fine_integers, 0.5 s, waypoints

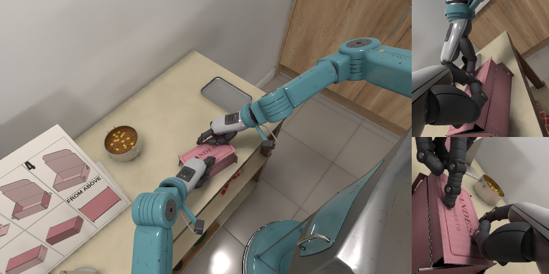R 479 -26 868, 14 10 -98, 79 58 18, 0, tips 33 78 95, 30 110 121, 5 40 64. L 436 106 883, 7 -20 -98, -32 92 -21, 0, tips 33 -78 95, 29 -112 121, 6 -41 64. Base. Camera 240 245 1511, 38 -34 -86, -74 -67 -5
47891,-2629,86789,13778,27199,2372,0,3252,7790,9512,2968,10969,12131,530,4004,6437,43624,10580,88347,-5142,30496,-3218,0,3255,-7845,9467,2942,-11162,12101,589,-4071,6352,0,0,0

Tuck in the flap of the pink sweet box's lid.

47871,-2672,86666,13757,27225,2274,0,3252,7783,9421,2903,10738,12234,540,4017,6477,43308,10674,86405,-5131,30475,-3161,0,3251,-7851,9471,2860,-10920,12097,587,-4074,6345,-18,6,0
